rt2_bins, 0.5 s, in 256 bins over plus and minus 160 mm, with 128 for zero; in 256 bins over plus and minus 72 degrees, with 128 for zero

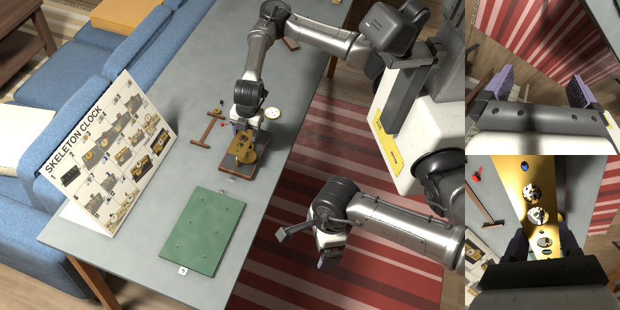R 469 -167 916, 0 0 -100, -87 49 0, 54. L 377 311 1086, 0 0 -100, 0 -100 0, 94. Base. Camera 628 693 1946, -8 -60 -80, -99 13 0

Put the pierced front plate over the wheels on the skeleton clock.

0 128 128 110 128 128 127 136 128 128 128 128 128 128 0 128 128 128
